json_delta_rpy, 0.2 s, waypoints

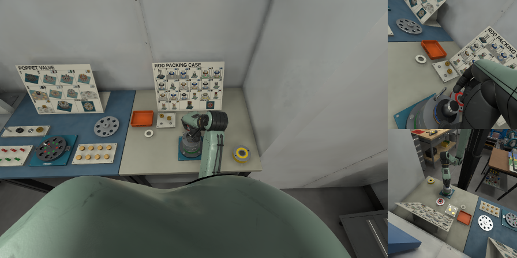R 420 289 173, -6 2 -100, 41 91 -1, 43, tips 19 14 143, 19 98 144, 8 53 95, -14 48 80. Base. Head 34 58. Camera 84 39 878, 44 30 -85, 56 -83 0

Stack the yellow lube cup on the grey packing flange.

{"arm": {"position": {"x": 2.7, "y": -0.1, "z": 16.9}, "rotation": {"roll": -0.4, "pitch": -0.6, "yaw": 0.1}, "thumb": {"thumb_x": -0.1, "thumb_y": -0.1, "thumb_z": 0.0}, "index": {"index_x": 0.0, "index_y": -0.1, "index_z": 0.0}, "middle": {"middle_x": 0.5, "middle_y": -0.6, "middle_z": -5.5}, "ring": {"ring_x": 0.0, "ring_y": 0.0, "ring_z": -0.5}}, "base": {"forward": 0.1, "left": 0.0, "turn_left": 0.0}, "head": {"pan": -0.1, "tilt": 0.0}}
